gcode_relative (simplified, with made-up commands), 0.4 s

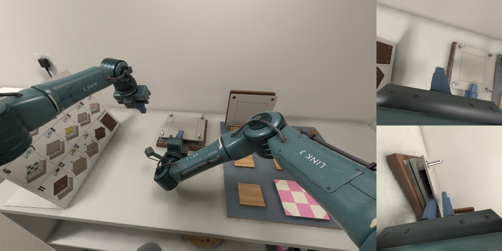R 610 -88 54, 93 -35 -8, 7 -3 100, 15. L 697 47 138, 37 -22 -90, -34 -94 9, 0. Base. Head -12 38. Camera 114 -17 493, 77 -16 -61, -20 -98 0

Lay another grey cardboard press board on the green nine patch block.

T1 G91 G1 X-0.8 Y-0.1 Z0.0 A0.0 B0.0 C0.0 S20.7
